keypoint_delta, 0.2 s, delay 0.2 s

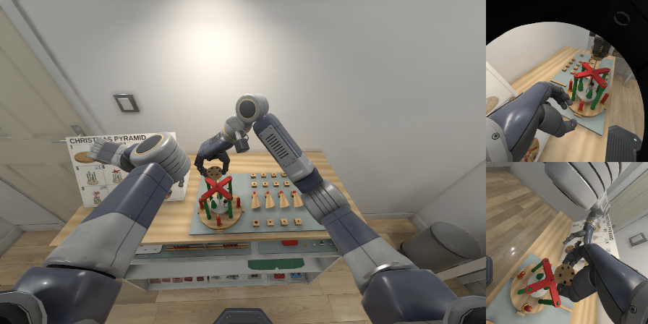R -90 374 367, 0 100 2, -100 0 -2, 41, tips 15 21 124, 24 76 125, 6 78 125, -10 42 56, -22 42 51. L -252 468 380, 44 79 -43, -70 0 -71, 28, tips 15 -25 125, 24 -69 125, 7 -68 126, -10 -40 66, -22 -39 60. Base. Camera 620, 0 67 74, 100 0 0

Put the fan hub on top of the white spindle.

R500503500486501501515501501t503525493i499487497m500486496r500500500l501499501 L500500500497500497503500503t500500500i500500500r500500500l500500499 B500500500
